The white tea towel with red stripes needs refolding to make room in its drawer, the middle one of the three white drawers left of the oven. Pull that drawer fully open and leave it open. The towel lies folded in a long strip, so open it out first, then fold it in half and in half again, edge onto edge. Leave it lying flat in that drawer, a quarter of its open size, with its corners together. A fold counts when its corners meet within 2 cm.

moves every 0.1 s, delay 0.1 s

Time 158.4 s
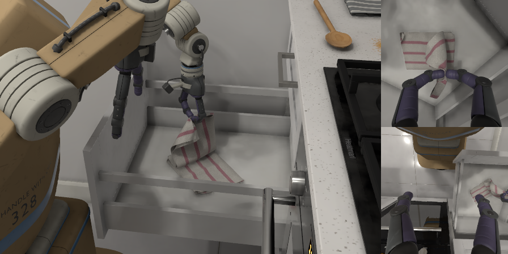C533 R471603428488599502515500599126t500426646i500574647e447567377 L499668521500600501446499584000t500510630i500493631e455580547

L480518527505500503500
L482523525505500503500e498505505
L485525521505500503500
L487525517504500502500
L490526512503500501500
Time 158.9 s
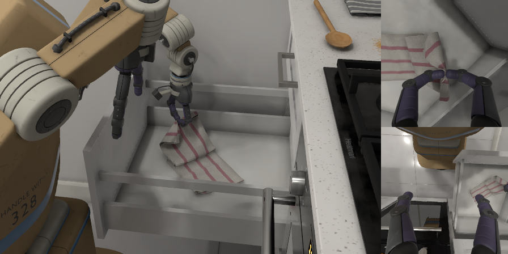C533 R471603428488599502515500599126t500426646i500574647e448567377 L490680535494599509447489584000t500510630i500493631e451583551

L492526510
L495525507501500500500
L496523505501500500500
L497518503
L497512502501500500500
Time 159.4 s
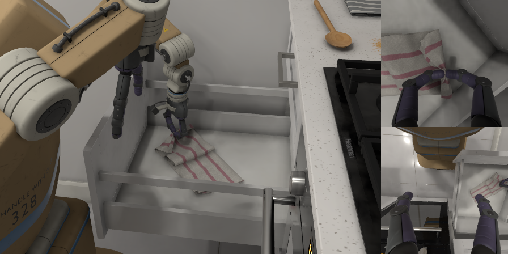C533 R471603428488599502515500599126t500426646i500574647e447567377 L487695540493599512447486584000t500510630i500493631e454591554

hold
L499500500
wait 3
Lt500500499i500503497
Lt500509500i500491499
Lt500515502i500483499
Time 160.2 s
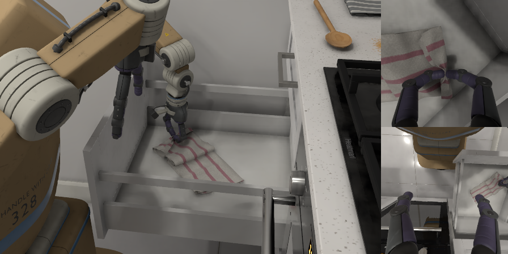C533 R471603428488599502515500599126t500426646i500574647e447567377 L486697540493599513447486584001t500511629i500493631e456593554

Lt500515501i500481500
Lt500509500i500487500
Li500494500
hold
L499498499
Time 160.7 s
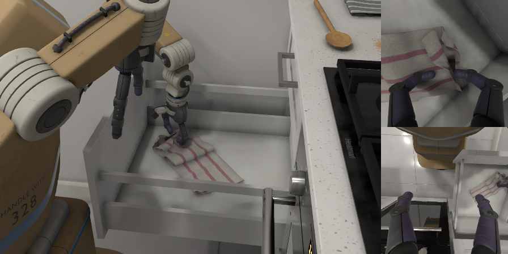C533 R471603428488599502515500599126t500426646i500574647e448567377 L486697540493599513447486584034t500526630i500475630e456593554

Lt500499500
hold
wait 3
L499497500
L499493500
L500488499
